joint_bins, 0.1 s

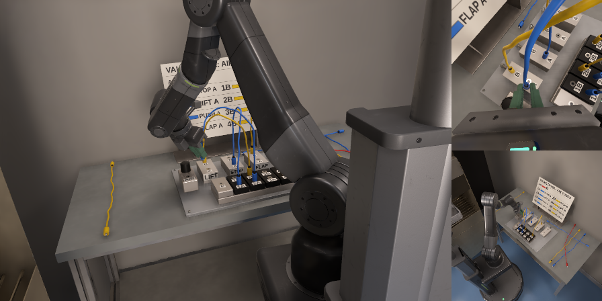R joints -43 41 93 -41 53 115, 540 225 111, 38 -37 -85, -70 -72 0, 13. Torso joints 465. Base. Camera -451 244 523, 92 -9 -38, -13 -99 -7

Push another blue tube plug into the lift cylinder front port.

129 130 130 124 125 131 1 128 128 128 128
